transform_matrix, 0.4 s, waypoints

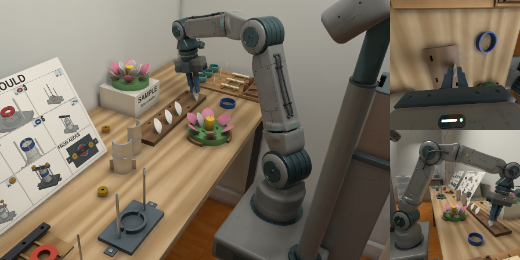R 490 -190 58, -26 -2 -97, -96 -7 26, 11. Camera -120 901 649, 41 -75 -52, -86 -51 6
matrix: 0.076 -0.964 -0.256 0.490 -0.997 -0.074 -0.020 -0.190 0.001 0.257 -0.967 0.058; gripper: 0.011

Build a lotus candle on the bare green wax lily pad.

matrix: 0.076 -0.964 -0.256 0.490 -0.997 -0.074 -0.020 -0.190 0.000 0.256 -0.967 0.058; gripper: 0.003
